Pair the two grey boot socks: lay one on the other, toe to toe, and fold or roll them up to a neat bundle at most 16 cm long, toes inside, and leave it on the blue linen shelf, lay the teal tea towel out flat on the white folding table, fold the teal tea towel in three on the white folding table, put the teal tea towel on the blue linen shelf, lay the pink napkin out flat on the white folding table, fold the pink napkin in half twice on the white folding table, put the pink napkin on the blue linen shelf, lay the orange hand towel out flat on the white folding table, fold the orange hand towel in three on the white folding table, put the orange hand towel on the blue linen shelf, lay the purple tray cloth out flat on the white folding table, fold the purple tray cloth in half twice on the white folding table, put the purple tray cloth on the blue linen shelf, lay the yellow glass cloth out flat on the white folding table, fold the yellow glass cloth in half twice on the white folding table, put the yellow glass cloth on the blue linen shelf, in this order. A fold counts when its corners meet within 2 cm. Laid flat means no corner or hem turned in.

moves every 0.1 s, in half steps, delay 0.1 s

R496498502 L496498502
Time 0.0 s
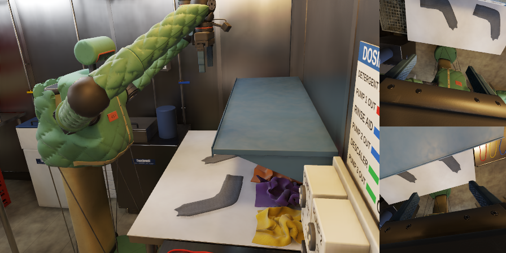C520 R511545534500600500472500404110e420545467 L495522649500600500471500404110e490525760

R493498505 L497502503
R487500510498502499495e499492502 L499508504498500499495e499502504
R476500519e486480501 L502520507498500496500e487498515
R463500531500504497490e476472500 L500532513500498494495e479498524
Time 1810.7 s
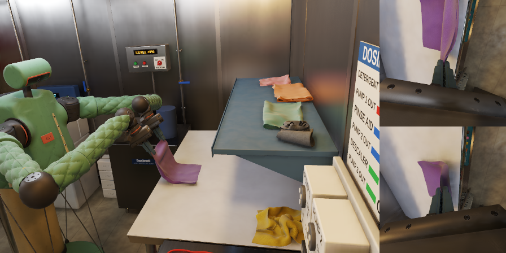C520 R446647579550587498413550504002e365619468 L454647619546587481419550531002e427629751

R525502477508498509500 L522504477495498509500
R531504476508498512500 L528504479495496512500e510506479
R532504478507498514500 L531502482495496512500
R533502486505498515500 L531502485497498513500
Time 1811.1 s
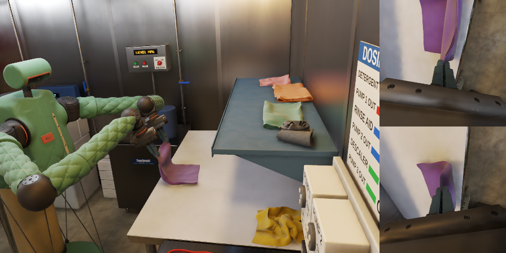C520 R452648574543590503410543506002e363620467 L459648615540589479415545528002e429630748

R535504490504500514500 L533506486500500516500
R541508493504500517500 L538508490503500518500
R542514491503500518500 L539512494504500520500
R541516493503500518500 L538514496503500518500
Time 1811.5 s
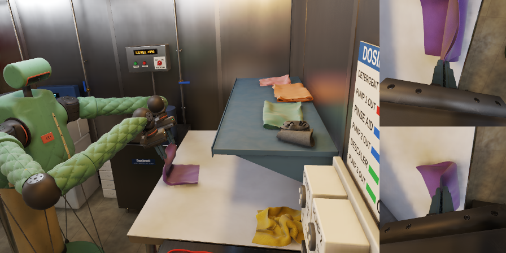C520 R460650572532595507405532506002e367621471 L467650612530593479410535527002e431631744

R536516494503500518500 L535516496503500518500
R532518493503500518500 L532518496504500517500
R531522492501500517500 L529520493504500517500
R531526492503502515500 L528524492503500515500
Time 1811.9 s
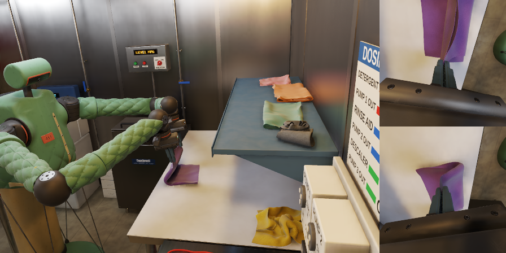C520 R469655570518598509402517507002e373622476 L476654612516597482406521528002e433632739

R529528493504502517500 L528526492503500515500
R529530493503500518500 L528530492503500518500
R527530496503500515500 L528530492503500518500
R524530497503500515500 L526530494503498515500
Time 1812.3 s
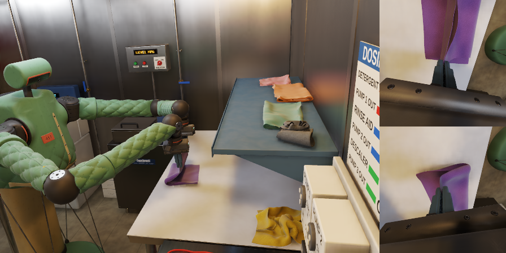C520 R476661569504599511400504507002e378625483 L483661610503599484404507529002e435635733

R521528497503500515500 L524530494504498514500
R520526496502500513500 L522530495502500513500e511510462
R517524496501500511500 L518528494502500513500
R511518496501500508500 L514520496502500510500
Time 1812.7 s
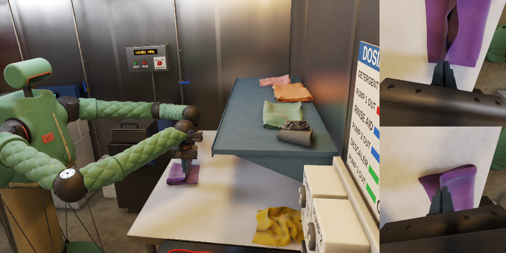C520 R482668569493599513401492507002e382627489 L489668609491599486404496528002e436637727

R507512495500500506500 L508514497
R501506496500500503500 L503504497500500503500
L498498499
hold
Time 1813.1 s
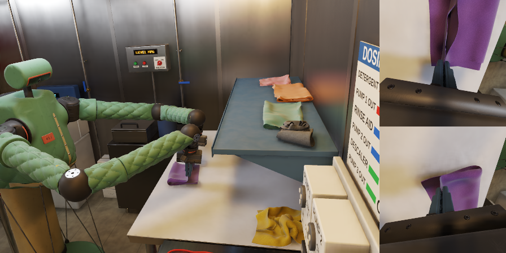C520 R484672568488598513401487507002e384629491 L491672609486598487405490528002e437638725

hold
hold
R501496498 L496496499
R501496498502500501500 L493494499
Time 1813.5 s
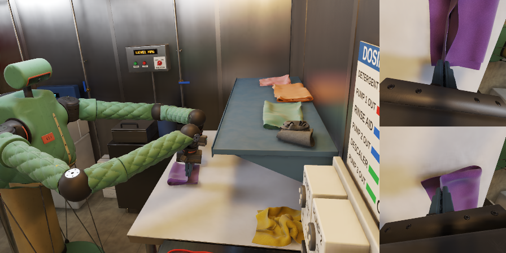C520 R484672568488598513401487507002e384629492 L491672609486598487405490528002e437639725

R501494498 L489490501
R504492498 L487488502
R505488497 L487488502
R505488497 L485488503
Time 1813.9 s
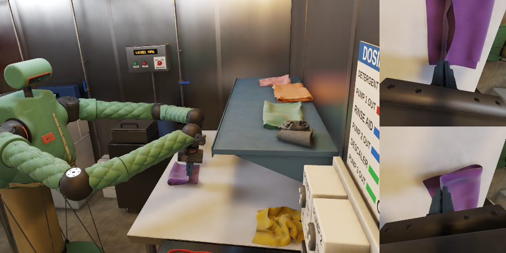C520 R486671568487598514401486507002e385628492 L490671609486598487405490528002e437638726

R505488497500498500500 L485488503
R505490497 L486488501
R504492498 L489490501
R503494500 L492494501
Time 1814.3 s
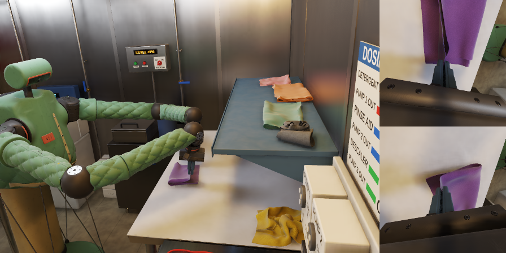C520 R487669567487598514401486506002e386627494 L487669610486598486405490528002e436638727

hold
L496496499
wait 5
R491494498 L494494498501500498500
R486490498500498497500 L490490497500498497500
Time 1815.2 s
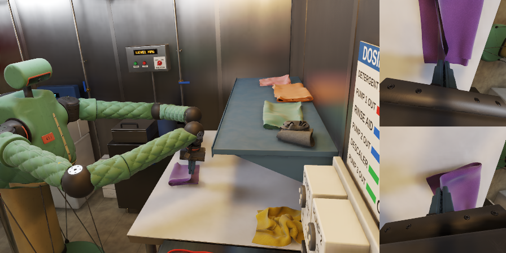C520 R488669567487598514401486506002e386627494 L487669610486598486405490528002e436638727

R477484499498496496500 L484482497500496494500
R469480502498496493500 L480478499498496493500
R463476503497494492500 L476474498498496493500
R462474502497494492500 L474474496498494490500
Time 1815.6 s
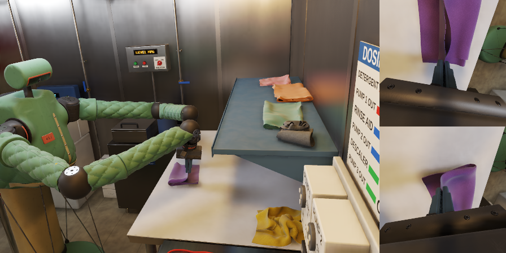C520 R484667568490599512401490505002e384626490 L484666609490598486404494526002e436637729

R462474502498494490500 L473474495498494490500
R462474502498494490500 L470474495498494490500
R463478500498496490500 L470476495498496490500
R463480500499498489500 L469480497496498489500
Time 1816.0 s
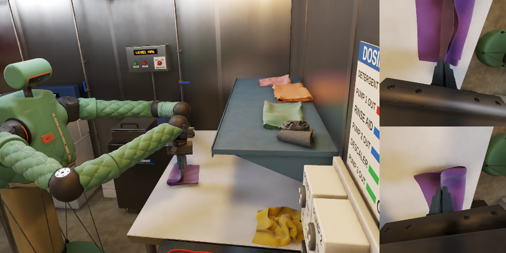C520 R476662568497600510400497500002e380624484 L478661609498599484402501522002e435636732

R462482502500498487500 L466480500498498487500
R459482502500500484500 L462480502499498483500e497492513
R459482502499500483500 L461482503499500483500
R462482499499500483500 L461482503500502484500
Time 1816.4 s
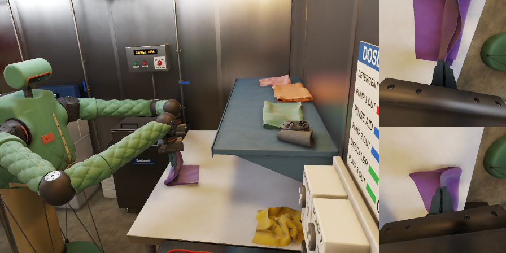C520 R468658569507599509400507499002e374624478 L472658609508598482403512520002e434634736

R470484501499500489500 L469486502500502487500
R482490500501500493500e492498494 L479490503499500492500
R492496501
R496498499
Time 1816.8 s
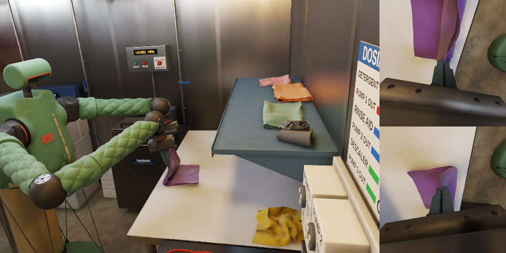C520 R462656569516598508401517499002e369623473 L465655610517597482404521521002e432632740

hold
hold
L496496499
hold
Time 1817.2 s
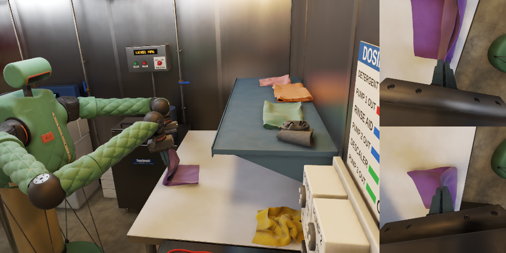C520 R462656569517598508401517499002e369622472 L465655610517597482404521520002e432632740

R496494499498500499500 L496496499
L496496499
hold
hold
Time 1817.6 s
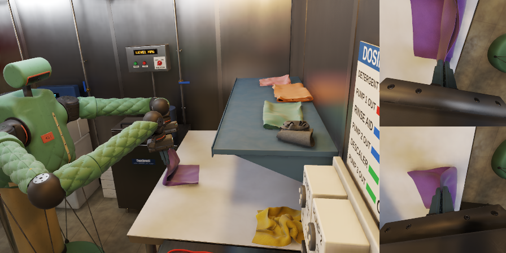C520 R462655569517598508402517499002e369622472 L465655610518597482404521521002e432632740

hold
R503498500 L503496500
R511498499502500501500 L510496501
R521498497502500504500 L518498500500500503500
R529496496500500506500 L524502500500500506500
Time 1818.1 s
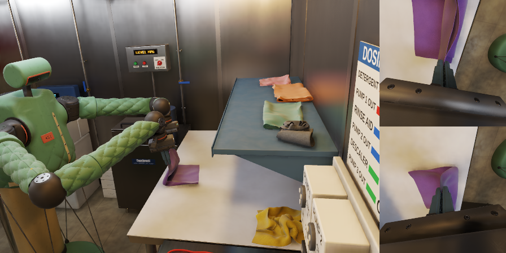C520 R464656569516598508401516499002e369622473 L466655610517597482404521521002e432632740

R532498496500500506500 L528502501500500506500
R532500496502500507500 L530500499499500507500
R531504498501500508500 L528502498501500508500
R530508499501500508500 L527506499502500510500
